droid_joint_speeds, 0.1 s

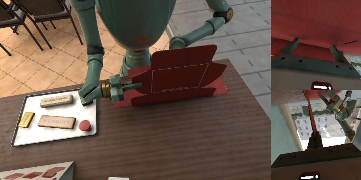R joints 11 4 12 99 132 -115 -44, 418 -125 974, 13 99 -1, -98 13 -13, 2. L joints 37 40 -87 119 7 -82 105, 400 105 818, 74 -17 -65, 22 97 0, 110. Torso joints 358. Base. Camera 729 -217 1482, -49 12 -86, 31 95 -5

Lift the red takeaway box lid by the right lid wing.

[-0.10, 0.02, -0.04, 0.08, 0.08, -0.09, -0.14, 1.00, 0.00, 0.00, 0.00, 0.00, 0.00, 0.01, 0.00, 0.00, 0.000, 0.000, 0.000, 0.00]
